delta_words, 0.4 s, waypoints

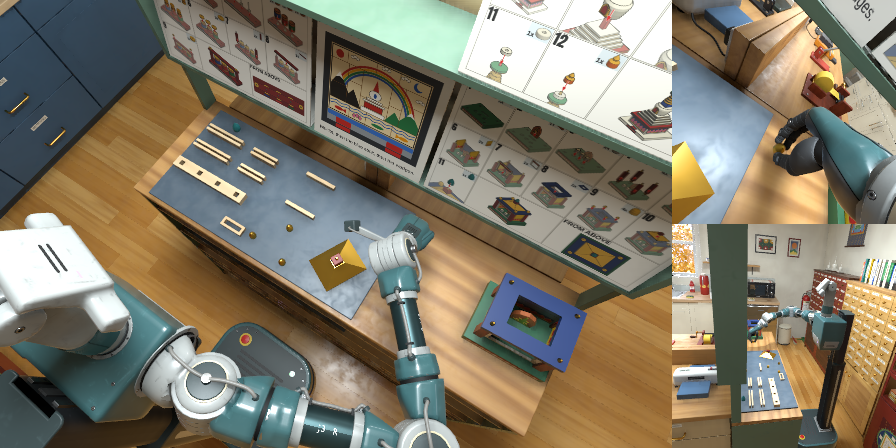R 112 936 346, 0 100 1, 55 -1 84, 10, tips 15 35 125, 24 61 126, 6 59 125, -10 41 57, -21 41 52. Base. Camera 1027, -4 92 39, 100 5 0

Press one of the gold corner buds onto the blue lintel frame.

R right 77 up 53 near 93 tipaway 0 close 10t501510497i499493498m500497499r500500500l500500500 B500501500
